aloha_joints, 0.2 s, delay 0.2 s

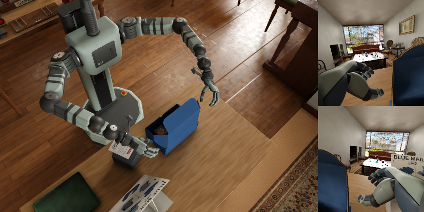R joints 108 40 65 77 12 -3 -22, 707 -136 967, 27 72 -64, 96 -14 25, 44, tips 13 12 105, 18 68 105, 4 68 105, -10 68 102. L joints 100 51 82 75 22 -8 -35, 699 218 969, 29 -71 -65, -95 -17 -25, 42, tips 12 -13 105, 17 -67 105, 3 -68 105, -10 -69 102. Torso joints 605. Base. Camera 1063 -432 2017, -40 36 -84, 66 75 1
[1.745, 0.888, 1.430, 1.317, 0.388, -0.131, -0.617, 0.52, 0.012, -0.013, 0.105, 0.017, -0.067, 0.105, 0.003, -0.068, 0.105, -0.010, -0.069, 0.102, 1.893, 0.704, 1.133, 1.346, 0.208, -0.044, -0.391, 0.54, 0.013, 0.012, 0.105, 0.018, 0.068, 0.105, 0.004, 0.068, 0.105, -0.010, 0.068, 0.102, 0.605, 0.000, 0.000, 0.000]

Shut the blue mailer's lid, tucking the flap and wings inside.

[1.768, 0.744, 1.393, 1.134, 0.407, -0.251, -0.676, 0.54, 0.012, -0.011, 0.105, 0.017, -0.067, 0.105, 0.003, -0.067, 0.105, -0.010, -0.069, 0.102, 1.885, 0.561, 1.117, 1.158, 0.223, -0.182, -0.419, 0.54, 0.013, 0.011, 0.105, 0.017, 0.068, 0.105, 0.004, 0.068, 0.105, -0.010, 0.068, 0.102, 0.604, 0.000, 0.000, 0.000]
